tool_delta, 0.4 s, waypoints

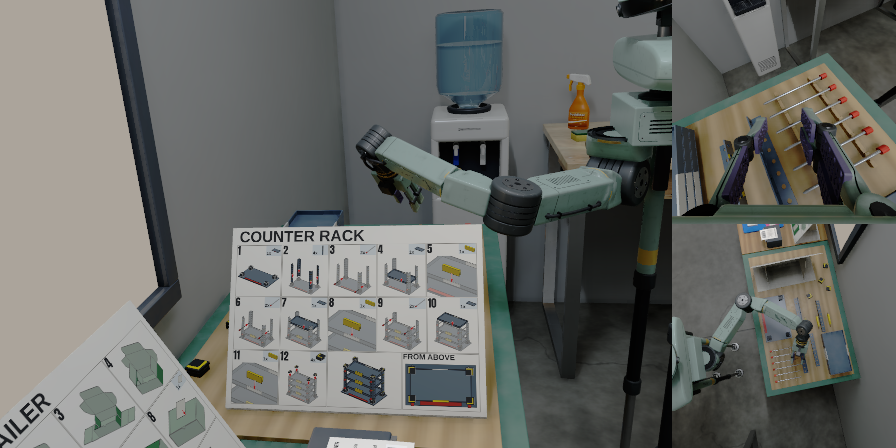R 149 485 1519, 33 73 59, 80 11 -59, 42. Base. Camera 627, -2 33 94, 100 7 0

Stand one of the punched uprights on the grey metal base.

R454439542531522456481 B500500500
